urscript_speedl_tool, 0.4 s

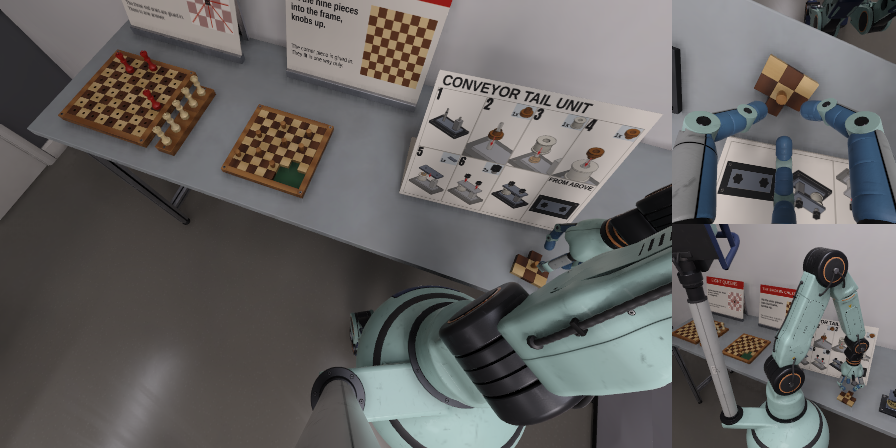R 470 605 156, 0 100 0, -86 0 51, 37, tips 0 -27 146, 23 13 146, -23 14 146. Base. Head -5 69. Camera 695, 0 93 36, 100 0 0

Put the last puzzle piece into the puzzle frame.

speedl(in_tool([-0.003, -0.004, 0.053, 0.00, 0.00, 0.00]), a=5)
rq_move(188)
set_thumb([0.000, 0.000, 0.000])
set_index([0.000, 0.000, 0.000])
set_middle([0.000, 0.000, 0.000])
set_base([0.000, 0.000, 0.000])
set_head([0.00, 0.00])
